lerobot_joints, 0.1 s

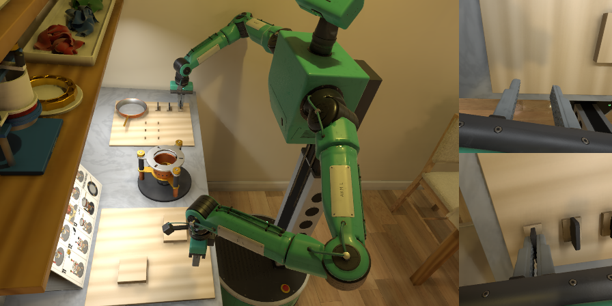R joints 46 78 -78 101 74 -62 -65, 451 -510 48, 0 0 -100, 100 2 0, 5. L joints 30 71 -52 115 66 -79 30, 445 408 101, 0 1 -100, -17 -99 -1, 42. Torso joints 804. Base. Camera 562 965 1015, -21 -73 -65, -98 15 14
{"right_j1.pos": 46.4, "right_j2.pos": 77.7, "right_j3.pos": -77.7, "right_j4.pos": 101.1, "right_j5.pos": 73.9, "right_j6.pos": -61.9, "right_j7.pos": -64.6, "right_grip.pos": 4, "left_j1.pos": 30.4, "left_j2.pos": 71.5, "left_j3.pos": -52.1, "left_j4.pos": 115.1, "left_j5.pos": 66.3, "left_j6.pos": -79.3, "left_j7.pos": 30.2, "left_grip.pos": 38, "t1.pos": 804.2, "forward.pos": 0.0, "left.pos": 0.0, "turn_left.pos": 0.0}

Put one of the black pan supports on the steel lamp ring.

{"right_j1.pos": 47.7, "right_j2.pos": 79.3, "right_j3.pos": -76.5, "right_j4.pos": 103.3, "right_j5.pos": 75.2, "right_j6.pos": -64.4, "right_j7.pos": -64.7, "right_grip.pos": 0, "left_j1.pos": 30.3, "left_j2.pos": 71.5, "left_j3.pos": -52.1, "left_j4.pos": 115.1, "left_j5.pos": 66.3, "left_j6.pos": -79.2, "left_j7.pos": 30.2, "left_grip.pos": 38, "t1.pos": 804.2, "forward.pos": 0.0, "left.pos": 0.0, "turn_left.pos": 0.0}
